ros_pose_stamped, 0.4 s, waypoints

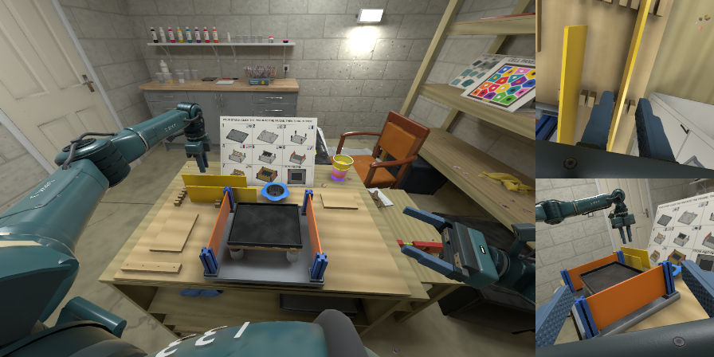R 436 -195 202, 24 97 7, 97 -24 0, 110. L 582 443 136, -1 0 -100, 96 26 -1, 24. Base. Head 18 38. Camera 111 27 530, 75 25 -62, 31 -95 0
right_pose: {position: {x: 0.4359, y: -0.1948, z: 0.2020}, orientation: {x: -0.536, y: -0.419, z: -0.578, w: 0.450}}
right_gripper: {position: 0.1100}
left_pose: {position: {x: 0.5819, y: 0.4432, z: 0.1357}, orientation: {x: -0.607, y: -0.795, z: 0.003, w: 0.002}}
left_gripper: {position: 0.0240}
base: {forward: 0.0000, left: 0.0000, turn_left: 0.000}
head: {pan: 0.317, tilt: 0.664}

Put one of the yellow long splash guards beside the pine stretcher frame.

right_pose: {position: {x: 0.4359, y: -0.1951, z: 0.2022}, orientation: {x: -0.536, y: -0.419, z: -0.578, w: 0.450}}
left_pose: {position: {x: 0.5886, y: 0.4228, z: 0.1248}, orientation: {x: -0.610, y: -0.792, z: 0.001, w: 0.000}}
left_gripper: {position: 0.0160}
base: {forward: -0.0001, left: 0.0002, turn_left: 0.000}
